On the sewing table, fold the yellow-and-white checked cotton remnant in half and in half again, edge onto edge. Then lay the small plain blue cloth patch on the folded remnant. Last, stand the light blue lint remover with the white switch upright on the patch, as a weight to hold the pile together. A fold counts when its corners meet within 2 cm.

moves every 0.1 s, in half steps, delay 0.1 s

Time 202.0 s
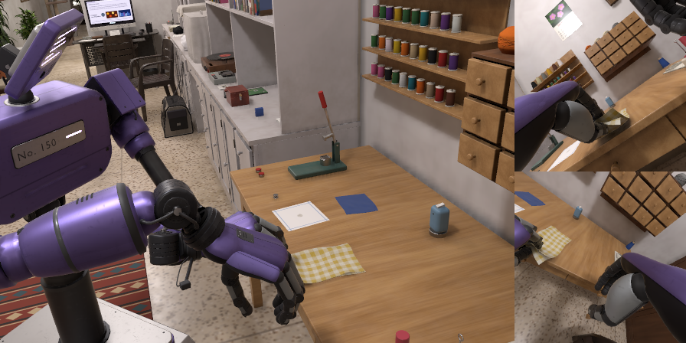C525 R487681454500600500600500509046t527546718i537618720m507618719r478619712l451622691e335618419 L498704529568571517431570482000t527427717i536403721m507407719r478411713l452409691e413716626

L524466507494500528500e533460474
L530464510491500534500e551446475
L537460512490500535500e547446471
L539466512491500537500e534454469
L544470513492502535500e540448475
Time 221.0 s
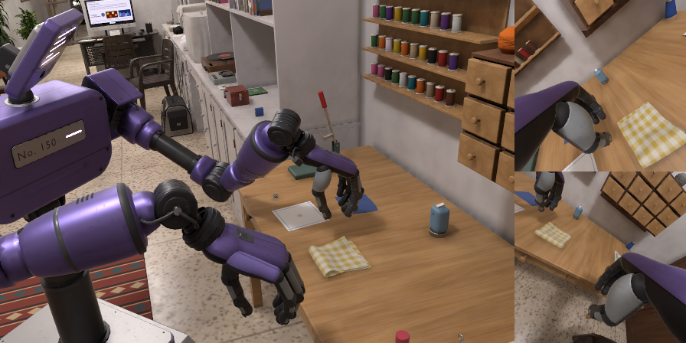C525 R487681454500600500600500509046t527546718i537618720m507618719r478619712l451622691e335618419 L547690568501600500402500479040t526452718i536385719m507385719r478384713l452380691e446688635

L447520448
L447520448
L450524451500500503500
L462538464e482508476
L479554478e486514491
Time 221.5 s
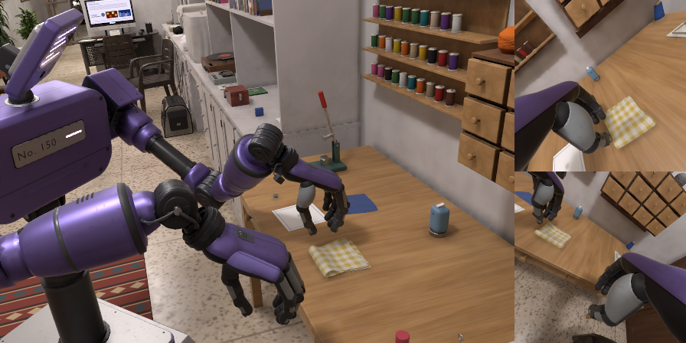C525 R487681454500600500600500509046t527546718i537618720m507618719r478619712l452622691e335618419 L533695554501600500403501477040t526452718i536385719m507385719r478384712l452380691e439692627

L496554493500500503500
L506542500
L508526503
L507518504
L507514504499500499500
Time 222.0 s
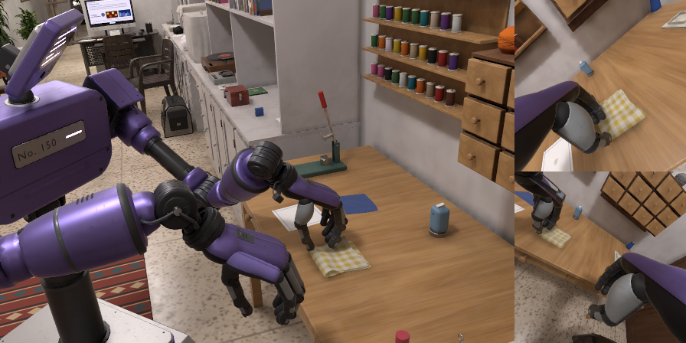C525 R487681454500600500600500509046t527546718i537618720m507618719r478619712l451622691e335618419 L532707552500600501403500477040t526452718i536385719m507385719r478384712l452381691e436697628

L504512501
L501506501
hold
hold
hold
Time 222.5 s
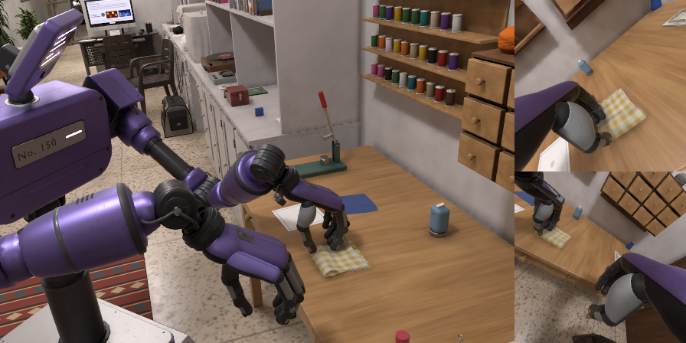C525 R487681454500600500600500509046t527546718i537618720m507618719r478619712l451622691e335618419 L533709552500600500403500477040t526452718i536385719m507385719r478384712l452381691e435698629

L500500500t500503500i500496500m500497500r500496500l500497500
L501500501t500509500i500491500m500491500r500491500l500491500
L504500501500502500500
L504500501
hold
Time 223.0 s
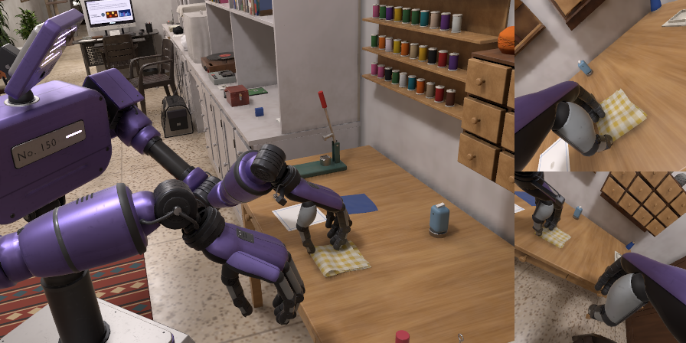C525 R487681454500600500600500509046t527546718i537618720m507618719r478619712l452622691e335618419 L534710552500600500402500478057t526460718i536377719m507377719r478376713l452372691e435698629

L501498501
L504498501
L504500501499502499500
hold
hold
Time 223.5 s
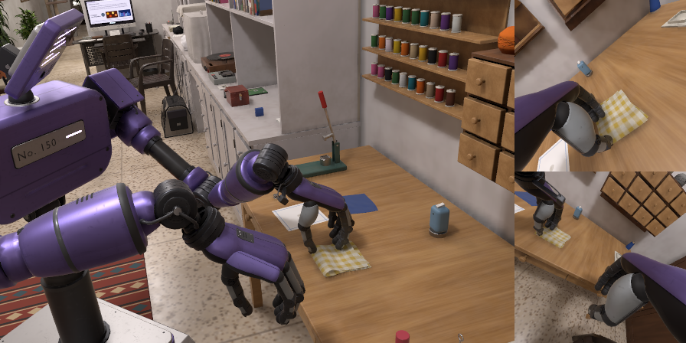C525 R487681454500600500600500509046t527546718i537618720m507618719r478619712l451622691e335618419 L536710552500600500402500479058t526460718i536376719m507376720r478375713l452372691e436697629

hold
hold
hold
L500502500
L500504500501500501500
hold
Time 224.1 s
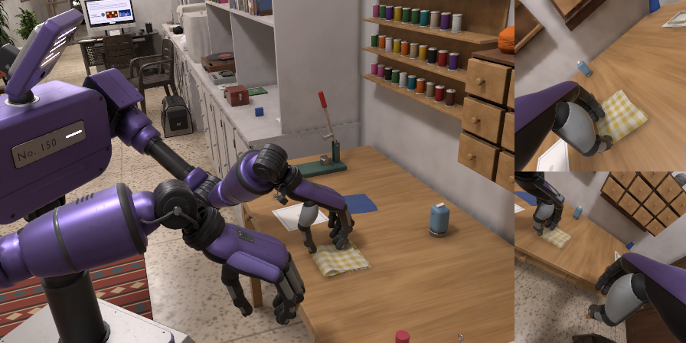C525 R487681454500600500600500509046t527546718i537618720m507618719r478619712l451622691e335618419 L536710552501600500402500479058t526460718i536376719m507376720r478375713l452372691e436698629

hold
hold
hold
Li501499500
hold
Lt500503500i501496500m500497500r500497500l500497500
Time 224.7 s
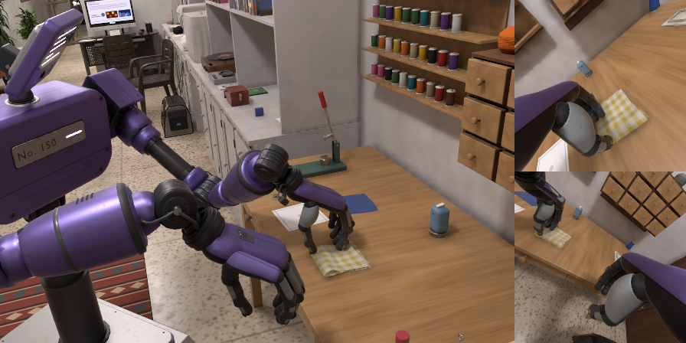C525 R487681454500600500600500509046t527546718i537618720m507618719r478619712l452622691e335618419 L536710552500600500402500479058t526461718i537376719m507376719r478375713l452372691e436697629

L499500501t500508500i500490500m500492500r500492500l500492500
L501500501i500489500
L504500501i499491500
hold
L501500501
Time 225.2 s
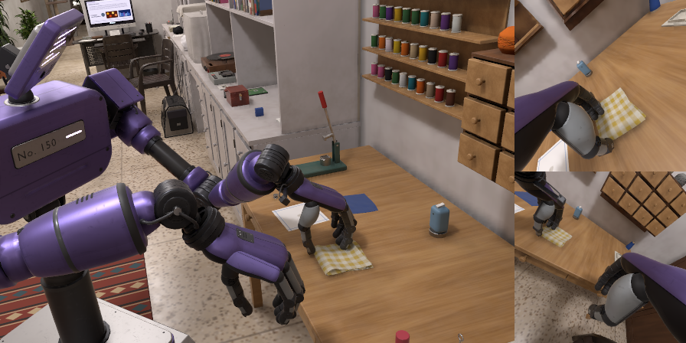C525 R487681454500600500600500509046t527546718i537618720m507618719r478619712l452622691e335618419 L537710552500600500402500479076t526468718i537365719m507368720r478367713l452364691e436697629

L501500501i500499500
L504500501i500501500
L503500500500502500500i500502500
hold
L499500501i500502500
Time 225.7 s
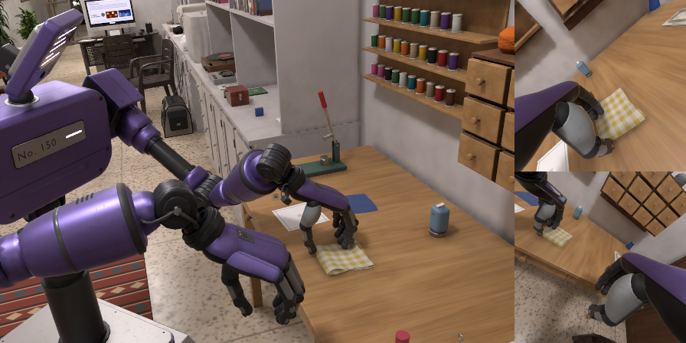C525 R487681454500600500600500509046t527546718i537618720m507618719r478619712l451622691e335618419 L538710553499600500402500480076t526469718i536366719m507368719r478367713l452364691e437696629

L497500500499500499500
Li501502500
hold
Li500502500
hold
L499500501
L499496501t500495500i500504500m500505500r500504500l500504500
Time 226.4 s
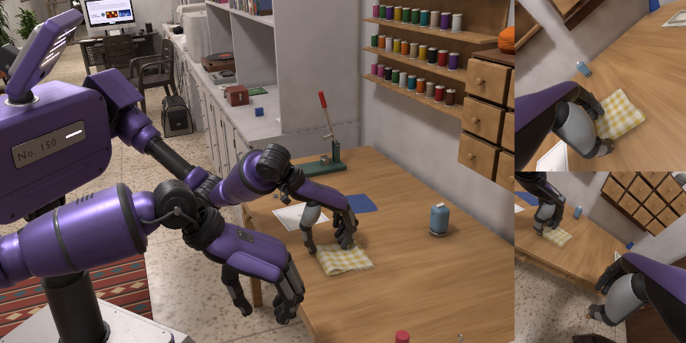C525 R487681454500600500600500509046t527546718i537618720m507618719r478619712l452622691e335618419 L538710553500600500402500480074t526469718i537368719m507368719r478367713l452364691e436697630

L499474501t500488500i500512500m500512500r500512500l500512500
L501446504t501493499i500503500m500502500r500506500l500506500
L512424521t500498500i500501500m500502500
L526422544t500501500i500501500m500501500r500503500l500503500
L547444569t501490498i500508499m500506499r500507500l500507500e542458526
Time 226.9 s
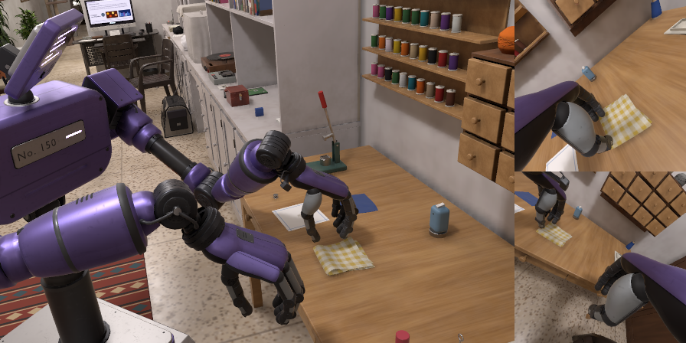C525 R487681454500600500600500509046t527546718i537618720m507618719r478619712l451622691e335618419 L540698555501600500402501480060t526461718i537374719m507374720r478375713l452371691e439693629

L557470584500502500500t500497500i500503500m500503500r500502500l500503500e539470543
L561484591500502500500t500495500i500502500m500502500r500500501e533478549
L561484591t500489498i500505499m500504499r500499500
L558484591499502499500t500499500i500501500m500501500
L557488593t500504501
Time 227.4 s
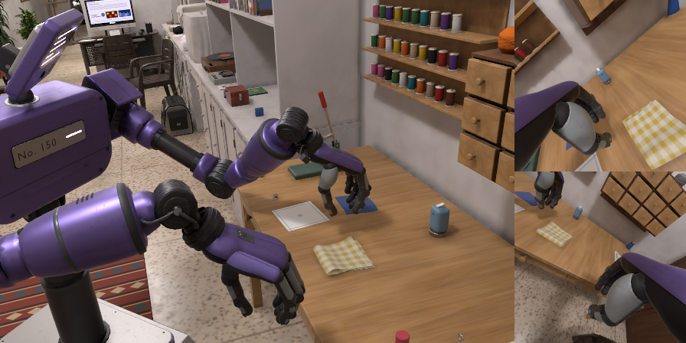C525 R487681454500600500600500509046t527546718i537618720m507618719r478619712l451622691e335618419 L555691577499600500402499482041t527449716i537383718m507381719r478379713l452375691e449686641

L554500596500500497500i500497501
L551512596500500497500
L545522598500502497500t500501500
L542528598
L540532598
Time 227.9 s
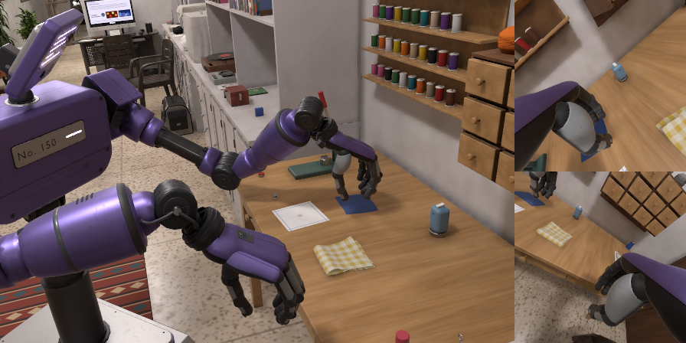C525 R487681454500600500600500509046t527546718i537618720m507618719r478619712l451622691e335618419 L570693603499600500401499485050t526456718i537380719m507380719r478379713l452375691e453685656

L540532595500500494500e502504554
L536528585e502502548
L530524574500500497500
L522518554500500497500
L515512538
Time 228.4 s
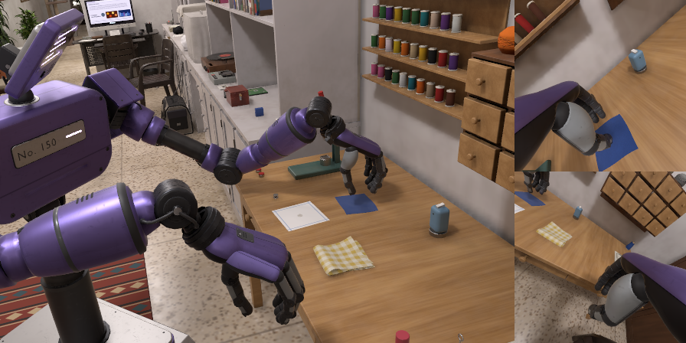C525 R487681454500600500600500509046t527546718i537618720m507618719r478619712l452622691e335618419 L580700625499600499401499486050t526456718i537380719m507380719r478379713l452375691e453687671

L504506521
hold
L496502499
hold
hold
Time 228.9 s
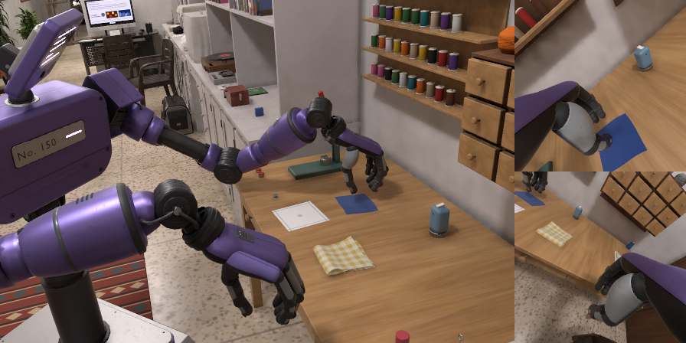C525 R487681454500600500600500509046t527546718i537618720m507618719r478619712l451622691e335618419 L581701629501600500401501486050t526456718i537380719m507380719r478379713l452375691e452688674

hold
L497508500
L497518500
L497530500
L497534500
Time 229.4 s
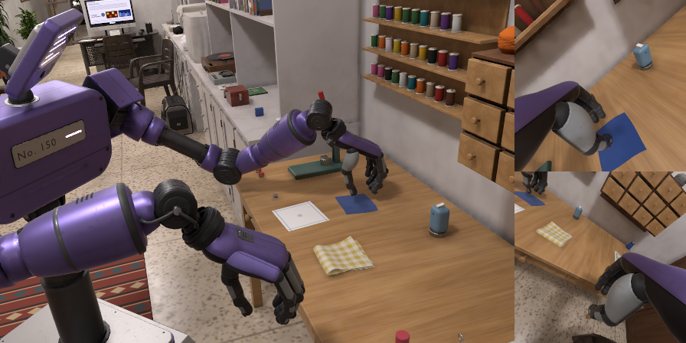C525 R487681454500600500600500509046t527546718i537618720m507618719r478619712l452622691e335618419 L581704629501600500401501486050t526456718i537380719m507380719r478379713l452375691e452689674

L497532500
L497528500500500497500
L497520500
L497514500
L497506500
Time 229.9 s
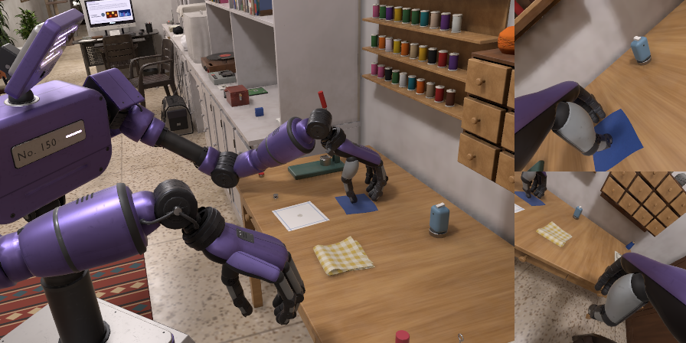C525 R487681454500600500600500509046t527546718i537618720m507618719r478619712l452622691e335618419 L582711629502600500401502486050t526457718i537380719m507380719r478379713l452375691e449693675

hold
hold
Lt500495500i500505500m500505500r500505500l500505500
hold
Li500505500m500505500r500505500l500505500
L497506500t500495500i500505500m500505500r500505500l500505500
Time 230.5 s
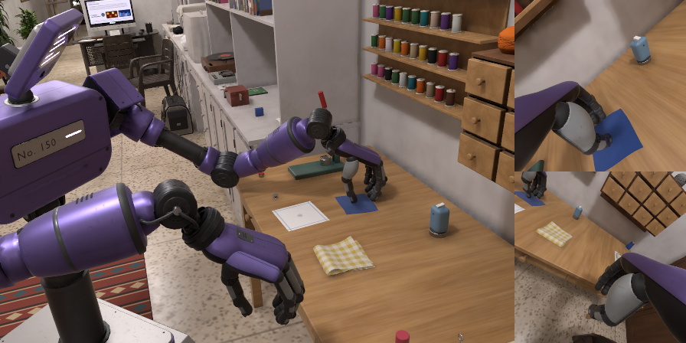C525 R487681454500600500600500509046t527546718i537618720m507618719r478619712l451622691e335618419 L581711628501600500401501486044t526454718i537385719m507384719r478384713l452380691e449693675

Lt500495500i500505500m500505500r500505500l500505500
Lt500494500i500505500m500505500r500505500l500505500
Lt500493500i500505500m500505500r500505500l500505500
Lt500493499i500505500m500505500r500505500l500505500
Lt500492499i500505500m500505500r500505500l500505500
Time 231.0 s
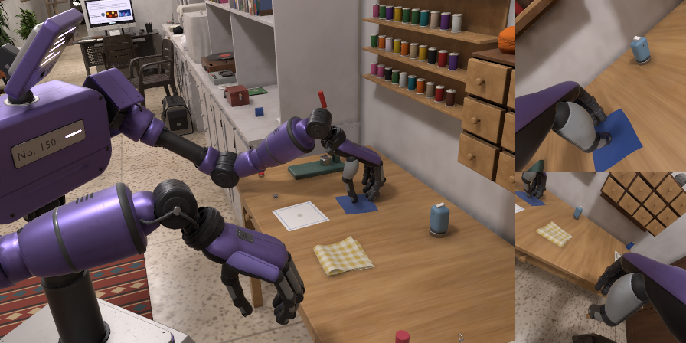C525 R487681454500600500600500509046t527546718i537618720m507618719r478619712l452622691e335618419 L581711628501600500401501486032t526450718i537392720m507392719r478392713l452388691e449693675

Lt500492499i500505500m500505500r500505500l500505500
Li500505500m500505500r500505500l500505500
Lt500494500i500506500m500505500r500505500l500505500
Lt500495500i500506500m500505500r500505500l500505500
Lt500494500i500506500m500505500r500505500l500505500
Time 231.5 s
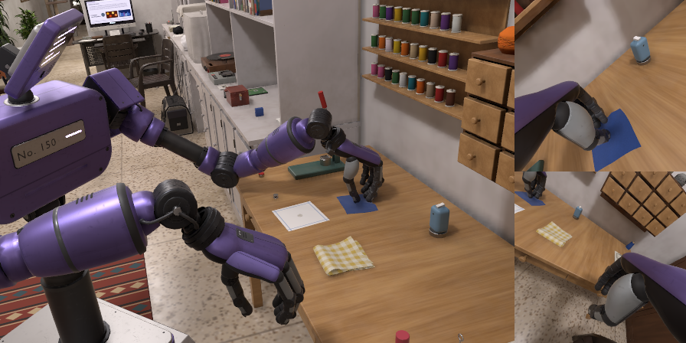C525 R487681454500600500600500509046t527546718i537618720m507618719r478619712l451622691e335618419 L581711628501600500401501486017t526443718i537400720m507400719r478400713l452396691e449693675

Lt500493500i500506500m500505500r500505500l500506500
Lt500492500i500506500m500505500r500505500l500506500
Lt500492499i500507499m500505499r500505500l500506500
Lt500491499i500506500m500506500r500505500l500506500
Lt500491499m500505500r500505500
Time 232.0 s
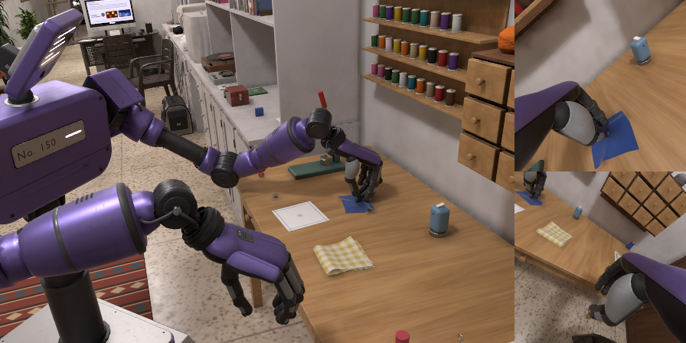C525 R487681454500600500600500509046t527546718i537618720m507618719r478619712l451622691e335618419 L581711628501600500401501486001t526436718i537410720m507408719r478408713l451405691e449693675

Lm500504500
Lt501492499
Lt501492499
Lt501493498i500504499
Lt502484494i499509497m500504498
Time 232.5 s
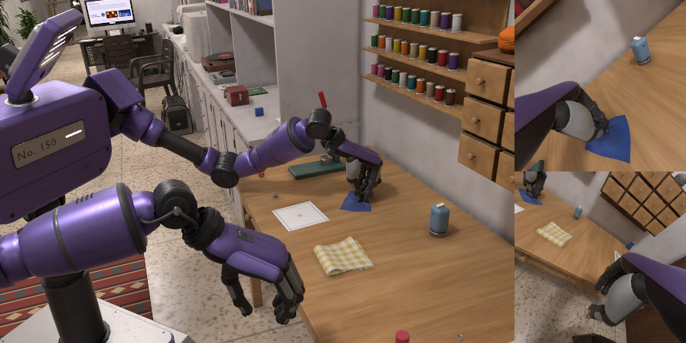C525 R487681454500600500600500509046t527546718i537618720m507618719r478619712l452622691e335618419 L581711628502600500401502486000t526429719i537411720m507412719r478412713l451408691e449693675

Lt503474490i498515494m500507497
Lt503471489i498516494m500507497
hold
L496506501
L494506500i498517493
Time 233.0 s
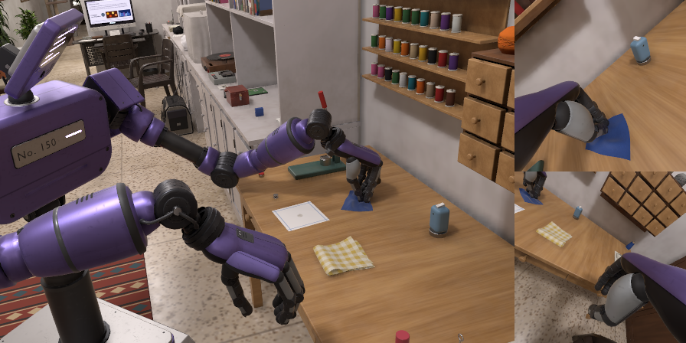C525 R487681454500600500600500509046t527546718i537618720m507618719r478619712l452622691e335618419 L581711628502600500401502486000t525427717i537411720m507415719r478412713l451408691e449693675

L494506500
L494506500
L493506501
L493506501
L494506500
